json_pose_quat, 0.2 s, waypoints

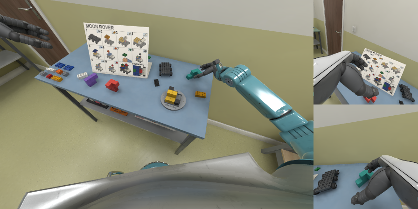R 593 -334 120, 51 54 -67, 72 -69 -1, 84, tips 15 -3 125, 21 96 126, 4 96 125. L 527 274 372, 37 -72 -58, -89 -45 0, 69, tips 15 -5 124, 21 -88 125, 4 -89 126. Base. Camera 139 -11 527, 55 -8 -83, -15 -99 0
{"right": {"position": [0.593, -0.334, 0.120], "rotation": [0.164, -0.840, -0.357, -0.373], "gripper": 0.084, "thumb": [0.015, -0.003, 0.125], "index": [0.021, 0.096, 0.126], "middle": [0.004, 0.096, 0.125]}, "left": {"position": [0.527, 0.274, 0.372], "rotation": [0.239, 0.759, -0.464, 0.389], "gripper": 0.069, "thumb": [0.015, -0.005, 0.124], "index": [0.021, -0.088, 0.125], "middle": [0.004, -0.089, 0.126]}, "base": [0.000, 0.000, 0.000]}

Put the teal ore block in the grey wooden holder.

{"right": {"position": [0.600, -0.349, 0.120], "rotation": [0.134, -0.865, -0.286, -0.391], "middle": [0.004, 0.097, 0.125]}, "left": {"thumb": [0.015, -0.004, 0.124]}}
